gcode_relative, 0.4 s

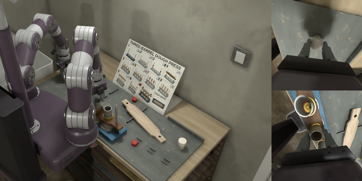R 334 -1 165, 0 1 -100, 97 -25 0, 48. L 460 388 65, 0 0 -100, 100 -9 0, 40. Base. Camera -467 -836 1226, 61 45 -65, 62 -78 4

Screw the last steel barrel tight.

T1 G91 G1 X0.2 Y0.7 Z5.7
T2 G91 G1 X-0.2 Y0.1 Z3.6 A0.0 B0.0 C0.0 S36.7
